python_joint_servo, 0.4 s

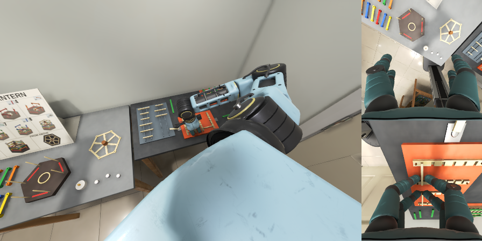R joints 22 79 -59 129 55 -88 84, 270 -350 835, -16 -26 -95, 86 -51 0, 8, tips 19 -11 132, 19 13 132, -19 10 131, -19 -9 131. L joints 98 40 -70 76 -90 115 -53, 533 249 1180, 0 0 -100, 0 -100 0, 112, tips 19 66 131, 19 -66 131, -19 -66 131, -19 66 131. Torso joints 742. Base. Head -47 57. Camera 102 -52 1430, 38 -40 -84, -73 -69 0
right.servo_j([0.379, 1.372, -1.022, 2.249, 0.963, -1.535, 1.463])
right.gripper.move(0.008)
right.move_thumb(0.019, -0.011, 0.132)
right.move_index(0.019, 0.013, 0.132)
right.move_middle(-0.019, 0.010, 0.131)
right.move_ring(-0.019, -0.009, 0.131)
left.servo_j([1.706, 0.695, -1.224, 1.320, -1.574, 2.016, -0.928])
left.gripper.move(0.112)
left.move_thumb(0.019, 0.066, 0.131)
left.move_index(0.019, -0.066, 0.131)
left.move_middle(-0.019, -0.066, 0.131)
left.move_ring(-0.019, 0.066, 0.131)
torso.move(0.742)
base.move(0.000, 0.000, 0.000)
head.move(-0.814, 0.987)

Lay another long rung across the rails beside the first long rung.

right.servo_j([0.553, 1.174, -0.940, 2.090, 1.040, -1.759, 1.361])
right.gripper.move(0.007)
right.move_thumb(0.019, -0.011, 0.131)
right.move_index(0.019, 0.012, 0.132)
right.move_ring(-0.019, -0.010, 0.131)
left.servo_j([1.706, 0.693, -1.225, 1.316, -1.576, 2.015, -0.930])
head.move(-0.813, 0.987)
